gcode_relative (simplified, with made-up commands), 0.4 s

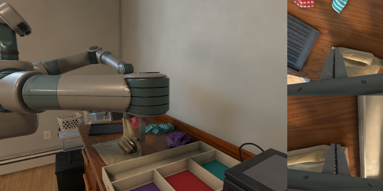R 538 -259 83, 0 0 -100, -34 -94 0, 3. L 549 -60 136, 1 0 -100, 34 -94 0, 1. Base. Camera 158 -876 423, 52 84 -18, 85 -52 2

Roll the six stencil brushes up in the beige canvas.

T1 G91 G1 X-9.3 Y-0.2 Z8.9 A0.0 B0.0 C0.0 S5.9
T2 G91 G1 X-16.3 Y0.8 Z17.6 A0.0 B0.0 C0.0 S0.0
